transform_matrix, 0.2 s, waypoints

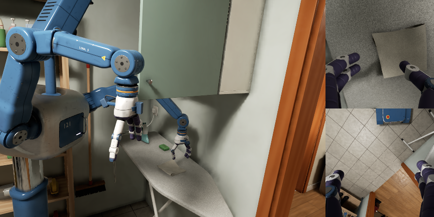R 544 -226 1325, 0 0 -100, 0 100 0, 126, tips 0 -75 146, 12 74 147, -12 74 147. L 589 469 967, 2 1 -100, -78 -63 -3, 71, tips 0 45 145, 12 -44 147, -12 -43 147. Camera 800 -769 1601, -26 93 -26, 96 29 7
right matrix: -1.000 0.000 -0.004 0.544 0.000 1.000 0.001 -0.226 0.004 0.001 -1.000 1.325; gripper: 0.126; thumb: 0.000 -0.075 0.146; index: 0.012 0.074 0.147; middle: -0.012 0.074 0.147
left matrix: 0.631 -0.775 0.024 0.589 -0.776 -0.631 0.013 0.469 0.005 -0.027 -1.000 0.967; gripper: 0.071; thumb: 0.000 0.045 0.145; index: 0.012 -0.044 0.147; middle: -0.012 -0.043 0.147

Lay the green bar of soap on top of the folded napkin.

right matrix: -1.000 0.000 -0.002 0.544 0.000 1.000 0.000 -0.225 0.002 0.000 -1.000 1.326
left matrix: 0.651 -0.759 -0.001 0.566 -0.759 -0.651 0.005 0.504 -0.004 -0.003 -1.000 0.962; gripper: 0.072; middle: -0.012 -0.044 0.147
